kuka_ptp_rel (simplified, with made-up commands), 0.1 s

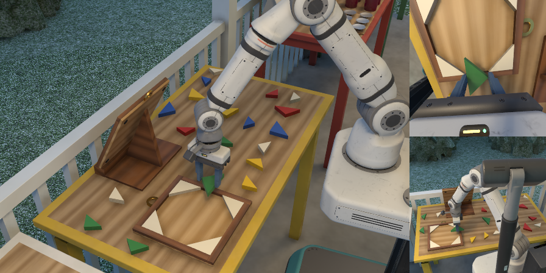R joints -27 33 115 0 32 -53, 484 219 73, 0 0 -100, 99 -16 0, 48. Torso joints 505. Base. Camera 142 1140 960, 29 -75 -60, -94 -35 -1

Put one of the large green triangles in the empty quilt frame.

PTP_REL {A1 -1.66, A2 0.34, A3 -0.73, A4 0.00, A5 0.40, A6 5.60}
GRIP(44.2)
